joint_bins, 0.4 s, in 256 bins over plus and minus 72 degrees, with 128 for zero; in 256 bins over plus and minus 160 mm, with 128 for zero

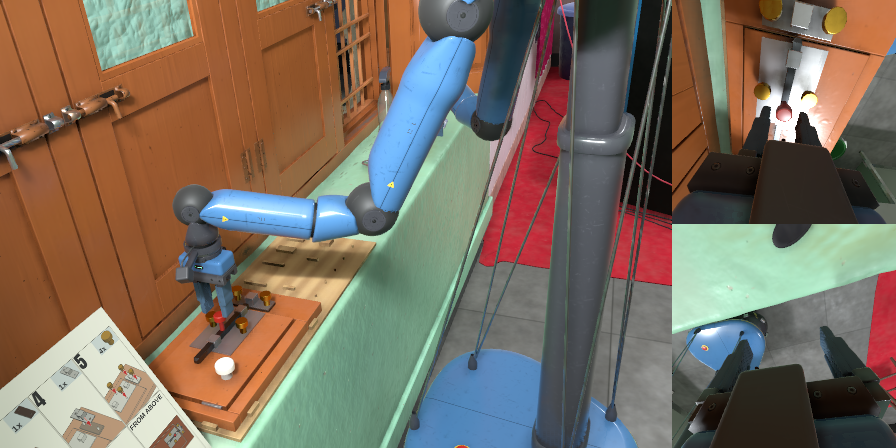R joints 42 9 103 0 -112 -41, 379 -481 133, 0 0 -100, 0 -100 0, 94. L joints 29 19 85 0 -104 -114, 489 443 110, 0 0 -100, -100 -8 0, 36. Torso joints 662. Base. Camera -230 1166 791, 45 -76 -47, -88 -47 -9

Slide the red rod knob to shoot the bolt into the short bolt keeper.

128 128 128 128 128 128 255 128 128 127 128 129 129 98 128 128 128 128
